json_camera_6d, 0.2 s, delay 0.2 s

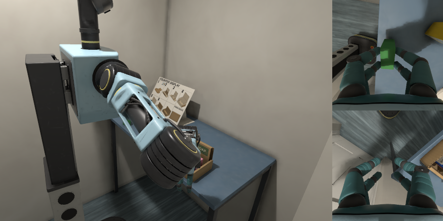R 75 290 768, 1 93 37, 21 -37 91, 28, tips 19 -22 131, 19 22 131, -19 22 131, -19 -22 131. L -274 43 1373, -12 94 33, 68 -16 71, 25, tips 19 21 130, 19 -20 131, -19 -21 131, -19 20 131. Base. Camera 1457, 6 -92 -39
{"right": {"position": [0.075, 0.290, 0.768], "rotation": [-0.978, -0.069, 0.196, 0.207, -0.365, 0.908], "gripper": 0.028, "thumb": [0.019, -0.022, 0.131], "index": [0.019, 0.022, 0.131], "middle": [-0.019, 0.022, 0.131], "ring": [-0.019, -0.022, 0.131]}, "left": {"position": [-0.274, 0.043, 1.373], "rotation": [-0.723, -0.304, 0.620, 0.681, -0.163, 0.714], "gripper": 0.025, "thumb": [0.019, 0.021, 0.130], "index": [0.019, -0.020, 0.131], "middle": [-0.019, -0.021, 0.131], "ring": [-0.019, 0.020, 0.131]}, "base": [0.000, 0.000, 0.000]}

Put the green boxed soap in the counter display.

{"right": {"position": [0.075, 0.290, 0.768], "rotation": [-0.978, -0.070, 0.196, 0.207, -0.366, 0.907], "gripper": 0.027, "thumb": [0.019, -0.022, 0.132], "index": [0.019, 0.022, 0.132], "middle": [-0.019, 0.022, 0.132], "ring": [-0.019, -0.021, 0.131]}, "left": {"position": [-0.260, 0.014, 1.346], "rotation": [-0.785, -0.279, 0.553, 0.609, -0.190, 0.770], "gripper": 0.010, "thumb": [0.019, 0.011, 0.127], "index": [0.019, -0.002, 0.124], "middle": [-0.019, -0.004, 0.125], "ring": [-0.019, 0.002, 0.124]}, "base": [0.000, 0.000, 0.000]}
